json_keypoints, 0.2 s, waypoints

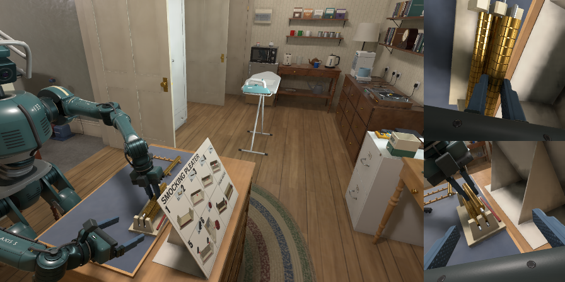R 663 -160 958, 27 92 -28, 96 -29 0, 110. L 649 26 933, 23 2 -97, 97 9 24, 20. Base. Camera 1064 -587 1534, -27 85 -45, 95 32 2
{"right": {"points": [629.6, -270.0, 991.7, 600.3, -140.9, 958.6, 724.8, -178.1, 958.2]}, "left": {"points": [620.8, 23.3, 1049.8, 668.2, 28.1, 937.8, 629.7, 24.5, 928.4]}, "base": [0.0, 0.0, 0.000]}

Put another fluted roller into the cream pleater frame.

{"right": {"points": [629.4, -269.7, 991.6, 600.7, -140.2, 959.2, 725.1, -178.0, 959.0]}, "left": {"points": [620.0, 25.2, 1047.7, 658.0, 29.1, 933.5, 638.6, 27.3, 928.8]}, "base": [0.0, 1.0, 0.000]}
